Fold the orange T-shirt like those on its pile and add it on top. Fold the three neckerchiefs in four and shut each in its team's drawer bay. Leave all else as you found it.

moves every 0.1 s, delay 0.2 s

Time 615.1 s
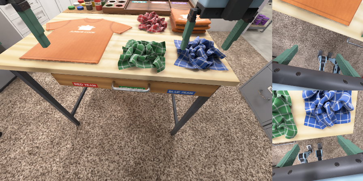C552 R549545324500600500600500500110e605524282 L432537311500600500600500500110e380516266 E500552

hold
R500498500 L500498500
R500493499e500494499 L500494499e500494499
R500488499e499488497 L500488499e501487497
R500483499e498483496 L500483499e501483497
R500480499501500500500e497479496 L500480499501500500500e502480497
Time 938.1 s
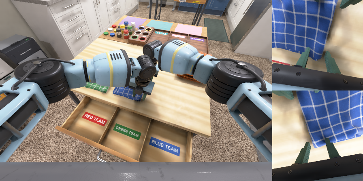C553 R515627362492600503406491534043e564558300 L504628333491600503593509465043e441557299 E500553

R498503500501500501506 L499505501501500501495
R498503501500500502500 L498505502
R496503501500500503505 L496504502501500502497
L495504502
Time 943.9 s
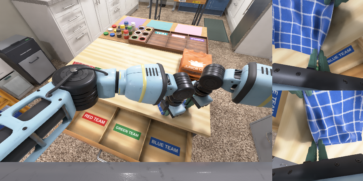C553 R566625317498600504471496596007e628554270 L537626309500600504529503404007e462558295 E500553

R496500474500517500500 L493500494500517500500
R493501475500517499500 L493500495500517500500
R490501477499517499500 L493500496500517500500
R489501478499517500500 L493500497500516500500
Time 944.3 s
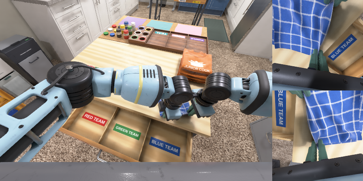C553 R565625306500600504498496600007e631553267 L534626306500600504502504400003e459556296 E500553

R489501477500517500500 L493500497500516500500
R491500478500516500500 L494500495500517500500
R492500479499515500500 L494499493499516500500
R492501480499510501500 L494500490499509501500
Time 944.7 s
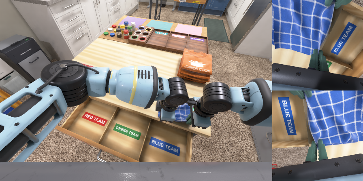C553 R561625296501600504523496597007e631556267 L531626304501600504477504403003e455556297 E500553

R492501481498503501500 L494501487498503501500e497497501
R493501482497500501500 L494501483498500501500
R494501485 L493501483498499501500
R497501491 L495501489
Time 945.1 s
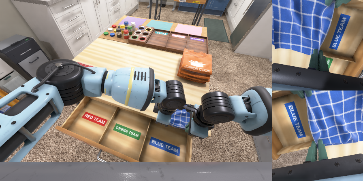C553 R557626288501600502534498594007e630557267 L529626299501600502466502406003e453555298 E500553

R499500497499500500500 L499500496
hold
L500500500
R500501500 L499501499
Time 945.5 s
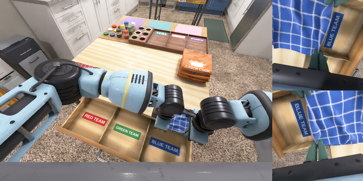C553 R556626284500600500534500594006e630558267 L527627295500600500466500406003e452556298 E500553

R497504495 L496504495
R494508490 L493508490
R493511489 L493510488
R493512490 L493511489
